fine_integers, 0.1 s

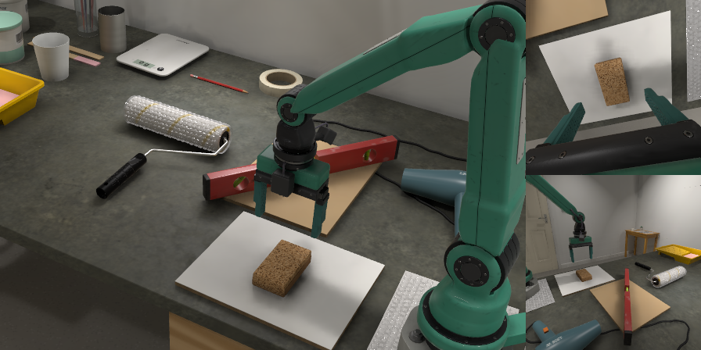R 247 204 132, 0 0 -100, -72 -70 0, 96. Camera -661 573 891, 78 -27 -57, -29 -95 5
24732,20411,13228,-28913,12246,-14,9602

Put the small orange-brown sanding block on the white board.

done
